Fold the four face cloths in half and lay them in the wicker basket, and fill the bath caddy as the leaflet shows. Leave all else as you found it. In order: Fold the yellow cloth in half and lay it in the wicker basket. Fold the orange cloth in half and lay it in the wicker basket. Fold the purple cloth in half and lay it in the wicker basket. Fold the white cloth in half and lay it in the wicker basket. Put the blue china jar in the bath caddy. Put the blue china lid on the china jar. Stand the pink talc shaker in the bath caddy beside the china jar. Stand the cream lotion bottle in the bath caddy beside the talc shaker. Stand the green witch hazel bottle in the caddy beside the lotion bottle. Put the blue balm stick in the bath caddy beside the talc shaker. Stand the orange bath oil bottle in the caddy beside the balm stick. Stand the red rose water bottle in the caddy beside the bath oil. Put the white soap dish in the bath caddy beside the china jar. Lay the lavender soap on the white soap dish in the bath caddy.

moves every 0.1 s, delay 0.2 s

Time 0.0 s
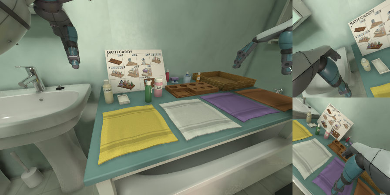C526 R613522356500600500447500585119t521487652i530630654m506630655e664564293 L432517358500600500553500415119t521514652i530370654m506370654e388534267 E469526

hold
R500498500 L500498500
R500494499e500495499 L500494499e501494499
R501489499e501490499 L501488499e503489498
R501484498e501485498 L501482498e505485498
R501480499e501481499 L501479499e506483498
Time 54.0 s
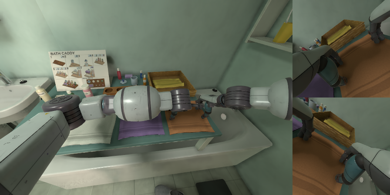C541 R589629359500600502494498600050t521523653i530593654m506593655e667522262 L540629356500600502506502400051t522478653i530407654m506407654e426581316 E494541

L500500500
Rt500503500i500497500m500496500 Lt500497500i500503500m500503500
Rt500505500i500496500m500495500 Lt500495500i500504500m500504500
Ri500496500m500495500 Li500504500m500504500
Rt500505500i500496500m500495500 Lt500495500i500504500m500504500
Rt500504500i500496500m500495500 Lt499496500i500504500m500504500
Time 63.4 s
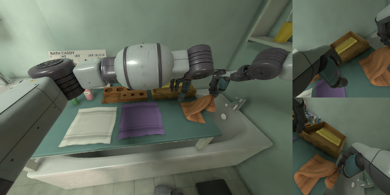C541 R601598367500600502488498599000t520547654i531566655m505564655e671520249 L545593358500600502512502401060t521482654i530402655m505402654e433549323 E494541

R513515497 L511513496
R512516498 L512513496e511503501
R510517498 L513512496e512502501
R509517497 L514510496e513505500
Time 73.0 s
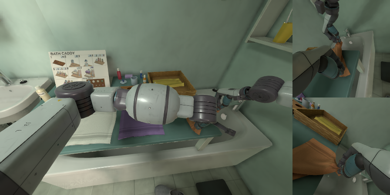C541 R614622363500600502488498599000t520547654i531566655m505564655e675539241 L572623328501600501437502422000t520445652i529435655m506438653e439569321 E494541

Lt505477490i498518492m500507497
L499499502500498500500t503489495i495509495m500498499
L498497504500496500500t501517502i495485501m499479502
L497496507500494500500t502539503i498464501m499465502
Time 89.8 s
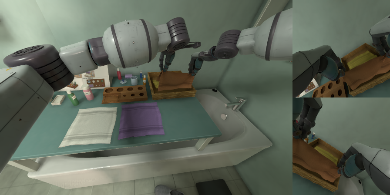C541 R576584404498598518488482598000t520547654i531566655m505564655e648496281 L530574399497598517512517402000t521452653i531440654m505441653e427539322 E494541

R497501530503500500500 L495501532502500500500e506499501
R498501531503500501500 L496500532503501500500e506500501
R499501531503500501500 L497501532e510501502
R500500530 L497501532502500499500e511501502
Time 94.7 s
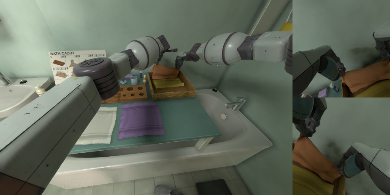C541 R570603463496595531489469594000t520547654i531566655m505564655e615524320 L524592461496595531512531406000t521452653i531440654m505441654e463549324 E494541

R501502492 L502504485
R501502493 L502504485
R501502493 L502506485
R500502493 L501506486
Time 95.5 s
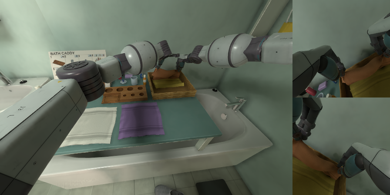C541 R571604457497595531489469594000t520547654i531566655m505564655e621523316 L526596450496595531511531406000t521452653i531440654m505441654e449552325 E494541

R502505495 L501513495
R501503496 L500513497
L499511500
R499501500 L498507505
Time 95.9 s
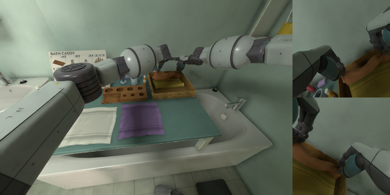C541 R572606454497595531489469594000t520547654i531566655m505564655e623524315 L526600447496595531511531405000t521452653i531440654m505441654e447554324 E494541

R499500501 L499505509
R500501502 L499505513
R500500503 L499504515
R500501503 L498504516
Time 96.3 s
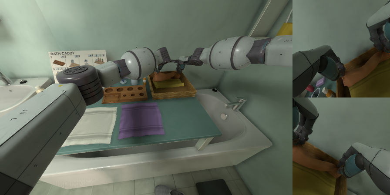C541 R572607454496595530489469595000t520547654i531566655m505564655e623524315 L526604448496595530511531405000t521452653i531440654m505441654e448556324 E494541

R499501502 L499505514
R499502502 L500506511
R500502501 L500506508
L500505506
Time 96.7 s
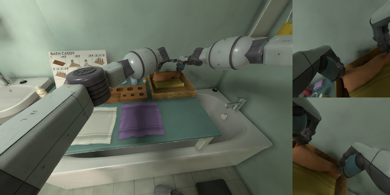C541 R571607455496595530489469595000t520547654i531566655m505564655e622524316 L525606455496595530511530405000t521452653i531440654m505441654e455557324 E494541

R501501500 L499503503
hold
hold
hold
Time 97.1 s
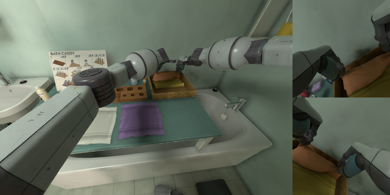C541 R572608455496595530489469595000t520547654i531566655m505564655e622525316 L525608458496595530511530405000t521452653i531440654m505441654e459558324 E494541

hold
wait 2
R499499500 L500497501
R499498501 L499494503
R500498502 L499492505501499500500
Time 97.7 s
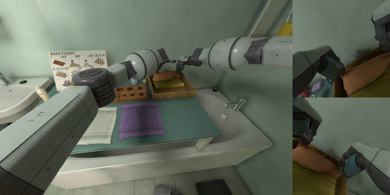C541 R572608455496595530489469595000t520547654i531566655m505564655e622525316 L525608457496595530511531405000t521452653i531440654m505441654e459558324 E494541

R501498502 L499491506
R501498503501500501500 L500493508
R500498504 L499496511
R499499505 L500500513
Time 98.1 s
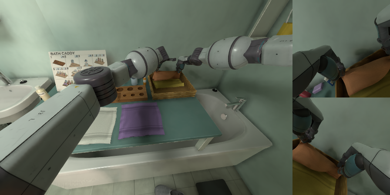C541 R571607456496595530489469595000t520547654i531566655m505564655e621525316 L524605459496595531512531406000t521452653i531440654m505441654e461556324 E494541

R498499506 L501501514
R498499504 L501502510
R498500501 L501504505
R499500499 L499507501
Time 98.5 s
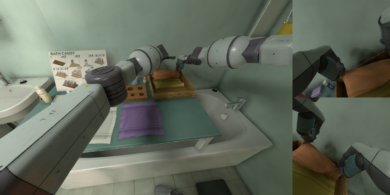C541 R571606458496595531489469594000t520547654i531566655m505564655e620525317 L524605464496595531512531406000t521452653i531440654m505441654e470555323 E494541

R499501498 L498509498
R500502498 L499508496
R501503498 L499507496
L500504497
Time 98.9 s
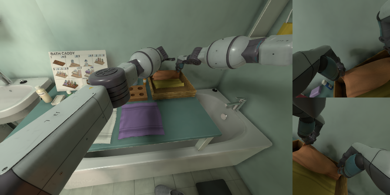C541 R571607458496595531489468594000t520547654i531566655m505564655e620525317 L524607465496595531512531406000t521452653i531440654m505441654e473556322 E494541

hold
hold
L499501500
hold
hold
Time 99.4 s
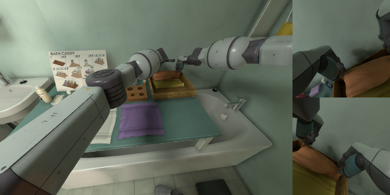C541 R571607457496595531489469594000t520547654i531566655m505564655e620525317 L524609464496595531512532406000t521452653i531440654m505441654e470558323 E494541

hold
R500500497 L501502498e496498501
R501501495 L501504496e492499501
R502502493501500499500 L501506494501500500500
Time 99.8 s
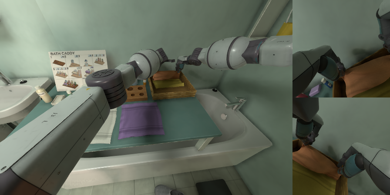C541 R571607457496595531489469594000t520547654i531566655m505564655e620525317 L524609464496595531512531406000t521452653i531440654m505441654e470558323 E494541

R501502491 L501506492
R501504489501499500500 L502506489501501500500
R501504490502499500500 L501505489502501500500
R502505491502500500500 L501505489502500500500
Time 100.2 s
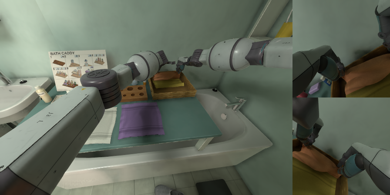C541 R571608454496595532489468594000t520547654i531566655m505564655e623526315 L524611461496595532512533406000t521452653i531440654m505441654e465558323 E494541

R501505491502500501500 L501504489502500500500
R501505491502500501500 L502503489
R501506491502500500500 L501503488501500500500
R501506491502500500500 L502503488502500500500
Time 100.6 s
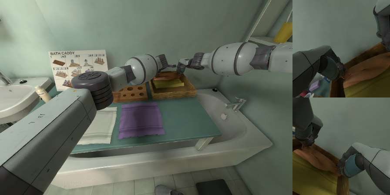C541 R572609450496594535488465593000t520547654i531566655m505564655e629529312 L525613457496593535511536407000t521452653i531440654m505441654e457560323 E494541

R502507491502500501500 L500504489e487501499
R502506492503500501500 L502505489502500500500e490501500
R502508492 L501505489502500500500
R502508492502499500500 L501506489502500501500
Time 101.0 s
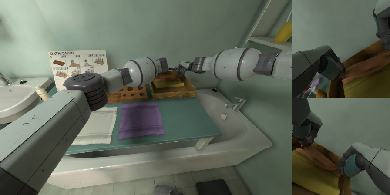C541 R572612447496593537489462592000t520547654i531566655m505564655e633533309 L526615452496593538511538408000t521452653i531440654m505441654e451562323 E494541

R501508492502499500500 L501506490502500501500
R502509492502500500500 L501507490
R502509492502500501500e506506495 L500507491501500500500
R501510492e504504497 L501508492
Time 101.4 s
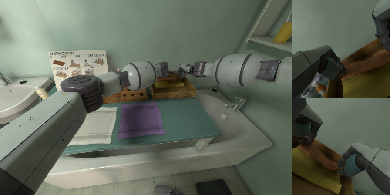C541 R573616443495591541488459591000t520547654i531566655m505564655e637537306 L526617447495591541511542410000t521452653i531440654m505441654e447564323 E494541

R501509494e503502497 L501509492
R501509496 L501508494
R500506498 L501505496
R500505498
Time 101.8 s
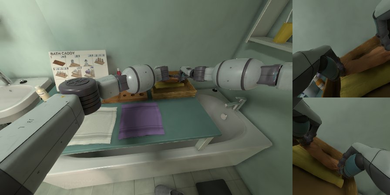C541 R574620440495591542488458590000t520547654i531566655m505564655e639540304 L526621444495591542511542410000t521452653i531440654m505441654e444566322 E494541

hold
L499500500
hold
hold
hold
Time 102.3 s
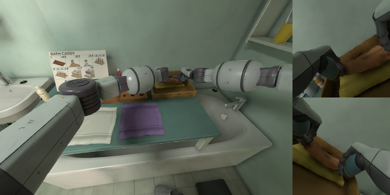C541 R574621440495591542488458590000t520547654i531566655m505564655e639541304 L526622443495591542511542410000t521452653i531440654m505441654e443567322 E494541

Rt505530487i498483492m501492495 Lt504473489i498516492m501505496
Rt502506496i499503498m500510499 Lt502495497i500495500m500486501
R500499500t501477500i499522501m500525501 L500500499t501522501i502469502m500469502
R500498500500501500500t501468501i500526501m501530501 L500499499t501535502i500466501m500464503
Rt501465501i500526501m501523500 L500499499t500536501i499470500m501475500
R499499499t500482500i500517499m500516499 L500499499t500519500i498482499m501484499
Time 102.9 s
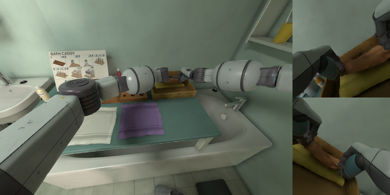C541 R574621440495591542488458590006t521547652i530573654m505573654e639541304 L526622443495591542511542410001t521452651i531433655m505429654e443567322 E494541

R500499499t500494499m500508499 L500499498t500505499i499492499m501493499
hold
R500498500t500501500i500501500 L500499498
R500498500 L500499498
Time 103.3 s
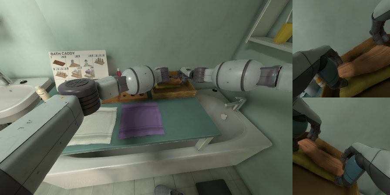C541 R574621439495591542489458590065t521514653i530600655m506600655e639540304 L526621442495591542511542410065t521486653i530400655m506400655e443567322 E494541

R500498499 L500498498
R501498499 L500498497
R501497498 L501498496
R501497497 L500497496
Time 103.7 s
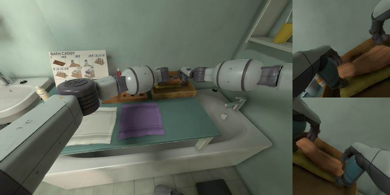C541 R574620439495591542489458590065t521515653i530601655m506601654e639540304 L526621441495591542511542410065t521485653i529399655m506399655e442567322 E494541

R501496496 L500495495
R501496495 L500495493e494494501
R500495494 L500495493
R501495493 L500494494
